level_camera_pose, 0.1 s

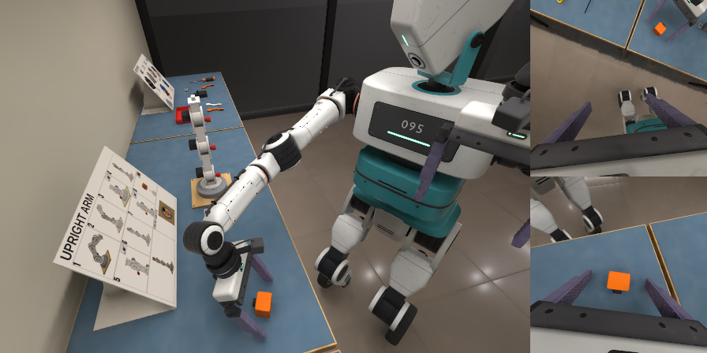R -24 631 303, 42 91 -6, -14 0 -99, 124. L 314 313 291, 0 100 0, -69 0 72, 128. Base. Camera 654, -2 62 79, 100 3 0
R494658326542591494486500401124 L579578323500600500431500572128 B500500500

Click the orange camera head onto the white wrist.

R494658326542591494486500401086
